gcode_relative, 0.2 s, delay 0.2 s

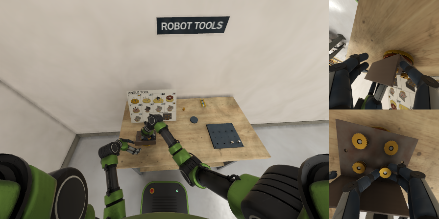R 464 123 71, 0 0 -100, 37 -93 0, 16, tips 0 -16 145, 12 18 147, -12 16 146. L 393 210 87, 17 -61 -77, 76 58 -29, 69, tips 0 44 145, 12 -42 146, -12 -42 147. Base. Head 0 52. Camera 108 1 887, 62 0 -78, 0 -100 0

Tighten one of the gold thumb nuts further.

T1 G91 G1 X0.5 Y-0.6 Z0.0 A0.1 B-0.3 C-10.7 S0.7
T1 M100 (thumb) 0.0 1.0 -0.6
T1 M100 (index) 0.0 -1.2 -0.9
T2 G91 G1 X0.0 Y0.0 Z0.0 A0.0 B0.0 C0.0 S69.3
